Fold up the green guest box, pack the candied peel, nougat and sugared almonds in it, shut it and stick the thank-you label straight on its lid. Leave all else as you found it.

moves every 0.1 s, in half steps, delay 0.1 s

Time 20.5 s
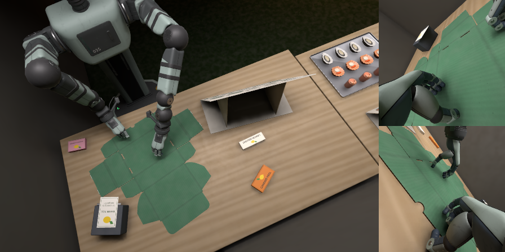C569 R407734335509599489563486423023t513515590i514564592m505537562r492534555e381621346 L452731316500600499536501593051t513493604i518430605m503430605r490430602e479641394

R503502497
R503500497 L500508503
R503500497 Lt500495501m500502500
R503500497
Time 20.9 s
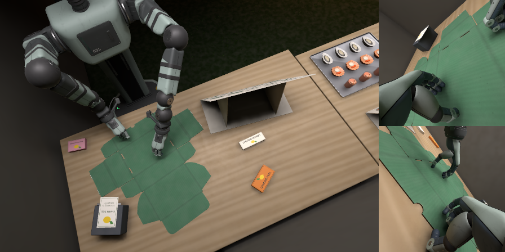C569 R407734334509599489563486423023t513515590i514564592m505537562r492534555e381621346 L452731316500600499536501593048t513492604i518430605m503432605r490430602e479641394

R501502496 Lm500501500
R503502494t501500500 Lt500496500m500499500
R504500496 L500508503m500497500
R503500497
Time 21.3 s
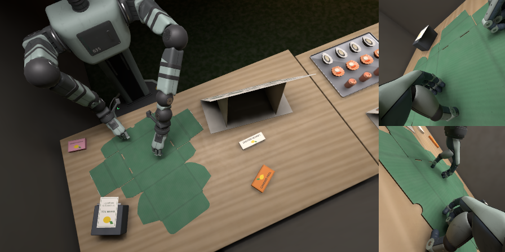C569 R407734334509599490563486423024t513514590i514564592m505537562r492534555e381621345 L452731316500600500535500594046t513490605i518430605m503433605r490430602e479641394

R501500499500500500500
R501500499t500501500 L500506503t500498500m500498500
hold
Lt500499500
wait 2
Rt500502500 Lt500500499
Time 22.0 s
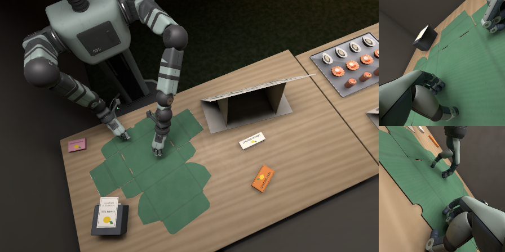C569 R407734333509599490563487423024t514514591i514564592m505537562r492534555e381621346 L452731316500600500535500594047t513490605i518430605m503430605r490430602e479641394

R503500500
R503498500
Lt500501500
R501496499 Lm500500501
R501494499t501502499 L499506504
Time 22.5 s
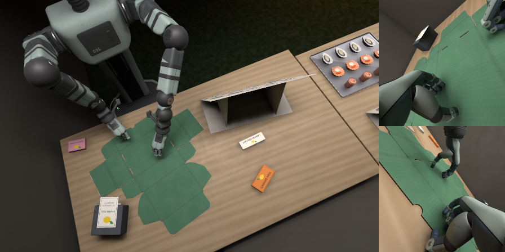C569 R408734333509599490563487423024t513514591i514564592m505537562r492534555e381621346 L452731316500600499535501594047t513490604i518430605m503430605r490430602e479641394

R501492499
R501492501t502502499 Lt500501501
R503492500
R501492499t501503499 L499508504
